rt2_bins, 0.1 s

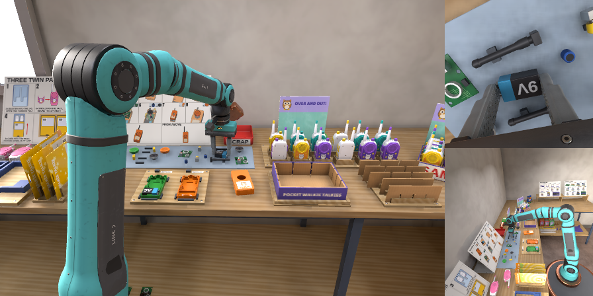R 618 383 22, 0 0 -100, -71 70 0, 48. Base. Camera 97 -479 523, 47 77 -43, 85 -53 -2

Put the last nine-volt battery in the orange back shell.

0 127 127 134 128 128 128 162 128 128 128
